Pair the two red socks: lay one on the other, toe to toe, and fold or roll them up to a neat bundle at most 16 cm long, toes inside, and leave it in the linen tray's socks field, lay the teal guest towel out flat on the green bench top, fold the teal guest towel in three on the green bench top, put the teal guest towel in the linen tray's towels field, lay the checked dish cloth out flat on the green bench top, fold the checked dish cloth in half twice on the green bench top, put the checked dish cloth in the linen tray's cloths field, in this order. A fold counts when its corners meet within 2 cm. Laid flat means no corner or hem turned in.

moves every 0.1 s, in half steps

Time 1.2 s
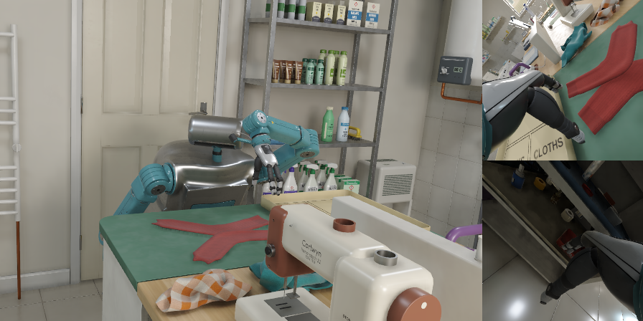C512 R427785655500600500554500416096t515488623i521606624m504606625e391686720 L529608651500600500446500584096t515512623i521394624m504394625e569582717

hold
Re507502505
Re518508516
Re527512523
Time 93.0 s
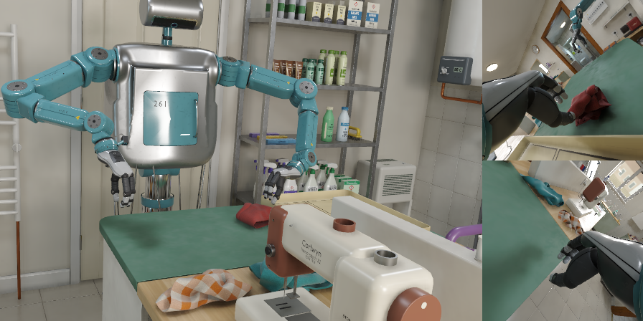C512 R426608590500600500568500426035t515521624i521572626m504572626e340548629 L536620660469584455548555569032t515476624i521430625m504430625e564538739

hold
hold
hold
hold
Le497510510
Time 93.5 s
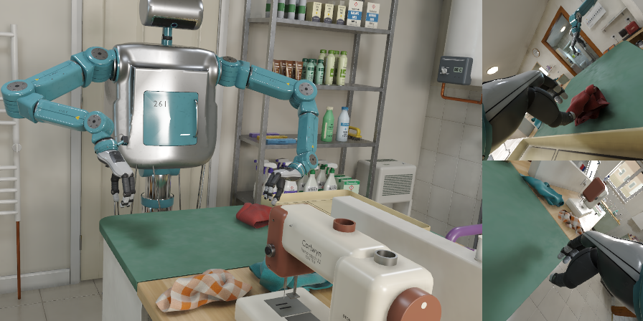C512 R426608590500600500568500426035t515522624i521572626m504572626e340548629 L536621660468583454548556568032t515476624i521430625m504430625e564538739

Le495518520
Le495520520
Le496518518
Le496518518
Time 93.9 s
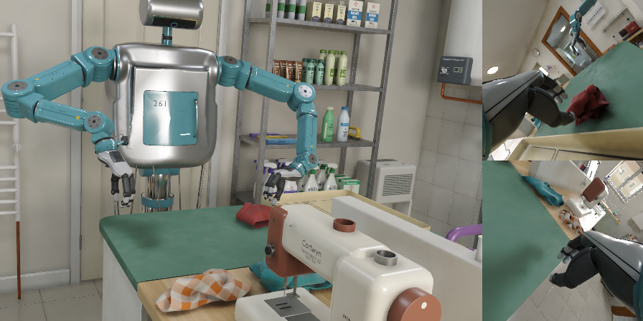C512 R426608590500600500568500426035t515521624i521572626m504572626e340548629 L536621660468583454548556568032t515476624i521430625m504430625e563542743

L500500500e494518517
L498500499502498501500e494514517
L497496496508488497500
L494490495513476496500
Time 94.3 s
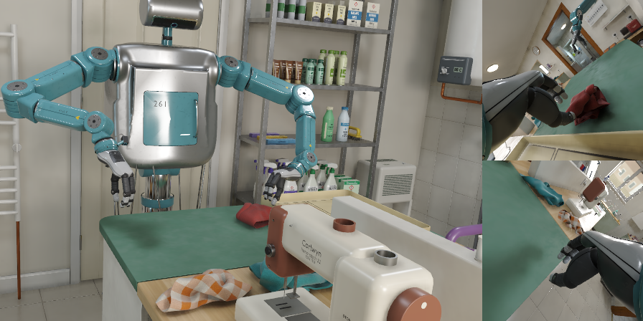C512 R426608590500600500568500426035t515521624i521572626m504572626e340548629 L536621660470584455546554571032t515476624i521430625m504430625e562544747

L492486494516470495500
L490488497516470495500
L489490495515472496500
L489490495517472497500
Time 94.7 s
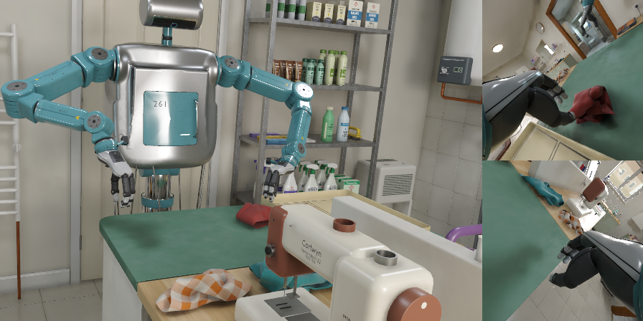C512 R426608590500600500568500426035t515521624i521572626m504572626e340548629 L535618659483590460530543585032t515476624i521430625m504430625e562542753

L487490494518472496500
L488492496518472496500e479540529
L493490496516470495500
L495486493514470494500
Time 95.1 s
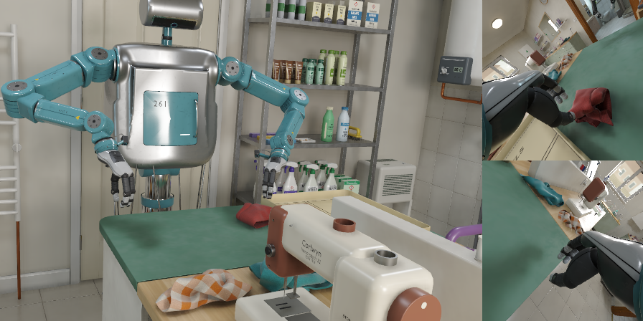C512 R426608590500600500568500426035t515521624i521572626m504572626e340548629 L532616658493595470513530594032t515476624i521430625m504430625e558549758

L493488492516470495500
L493488492516474495500
L496492496509484496500
hold
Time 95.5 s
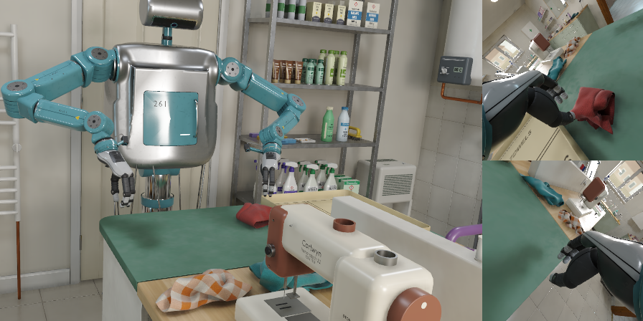C512 R426608589500600500568500426035t515521624i521572626m504572626e340548629 L531614657501598479496521598032t515476624i521430625m504430625e556554757

hold
L498502499500498500500t500501500i500499500m500499500
L490502493505486503500t500507500i500494500m500494500
L483504489509474504500t500512500i500488500m500488500
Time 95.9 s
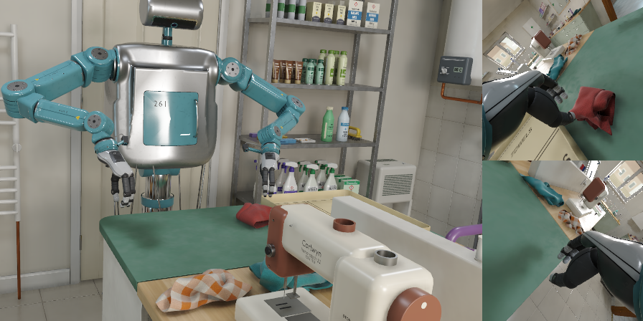C512 R426608590500600500568500426035t515521624i521572626m504572626e340548629 L531615657501598481491519598035t515478624i521428625m504428625e555557756

L478506487509468504500t500516500i500484500m500484500
L478508487510466503500t500518500i500482500m500482500
L480508486512466504500t500519500i500482500m500482500
L483508485512466504500t500518499i500485500m500482500
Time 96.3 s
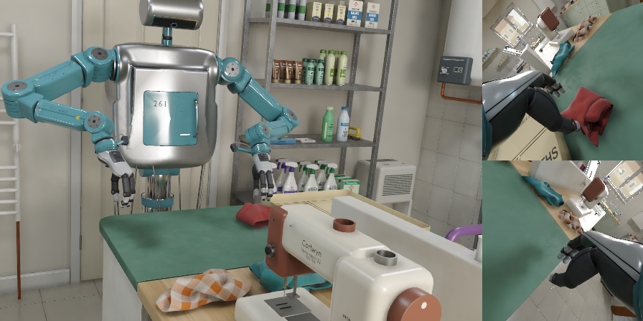C512 R426608590500600500568500426035t515522624i521572626m504572626e340548629 L526616654502599489467511594076t515498625i521407626m504407625e549568749

L486512488512468504500t500514498i500490499m500486500
L489516490512468504500i500493499
L493514492510466503500t500504499
L496514496510468503500i500497499
